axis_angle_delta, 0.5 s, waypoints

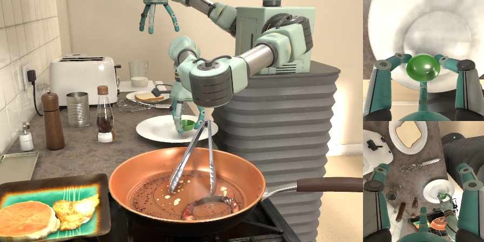R 401 -193 319, 0 0 -100, -64 77 0, 142, tips 0 -82 147, 71 41 147, -71 41 147. L 351 143 39, 0 0 -100, 50 -87 0, 54, tips 0 34 146, 31 -18 146, -30 -17 146. Camera 538 1201 414, -16 -94 -32, -99 16 0

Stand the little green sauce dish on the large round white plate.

right position: 0.0 0.1 0.0; index: 0.0 0.0 0.0; middle: 0.0 0.0 0.0
left position: 0.1 0.2 -1.5; rotation: -0.95 0.10 0.29 1.0; gripper: 3.9; thumb: 0.0 -0.6 -0.1; index: -0.9 0.6 -0.2; middle: 0.9 0.4 -0.2
